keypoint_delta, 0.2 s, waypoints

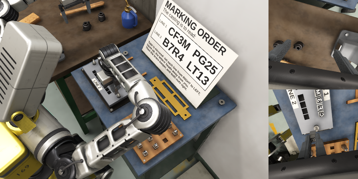R -94 813 520, 0 100 -1, 83 0 56, 12. L -284 748 890, 0 100 0, -83 0 -56, 110. Base. Camera 912, -2 85 53, 100 2 0

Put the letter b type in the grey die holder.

R475502522509501508489501495 L500500500 B500500500
